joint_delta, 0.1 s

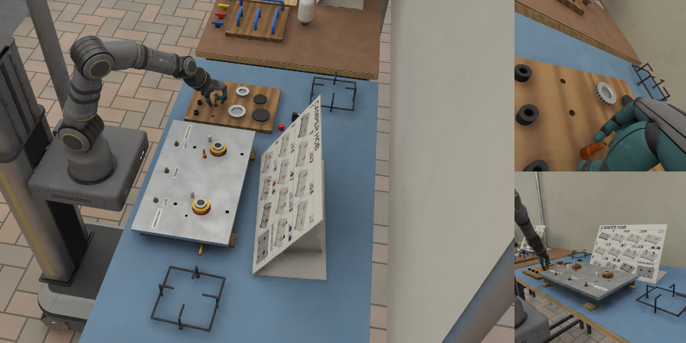R joints 5 12 50 120 -44 19 45, 384 301 17, 0 1 -100, 82 57 0, 16, tips 13 20 105, 12 59 105, 6 36 62. Torso joints 461. Base. Camera 713 -1008 1229, -9 65 -76, 98 17 3

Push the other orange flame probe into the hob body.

R491503493501489499511495t500505500i500496499m500500500 B500500500
